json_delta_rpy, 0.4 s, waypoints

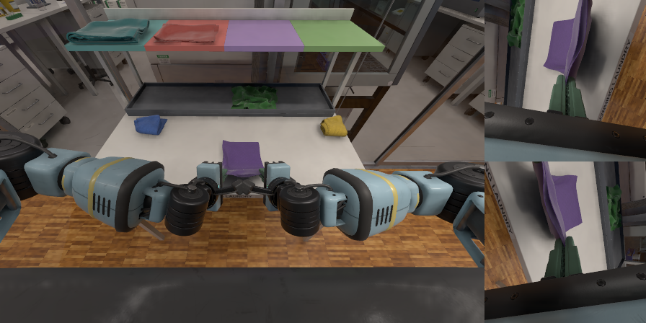R 464 -62 921, 79 20 -58, 60 0 80, 2. L 464 56 918, 78 -21 -59, -60 1 -80, 2. Base. Head 0 52. Camera 172 0 1343, 62 0 -78, 0 -100 0

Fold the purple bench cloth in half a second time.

{"right": {"position": {"x": 15.6, "y": 1.0, "z": 84.8}, "rotation": {"roll": 0.0, "pitch": 8.2, "yaw": 0.0}, "grip": 0.00}, "left": {"position": {"x": 17.5, "y": 0.4, "z": 84.8}, "rotation": {"roll": 0.1, "pitch": 8.3, "yaw": -0.1}, "grip": 0.00}, "head": {"pan": 0.0, "tilt": -0.1}}
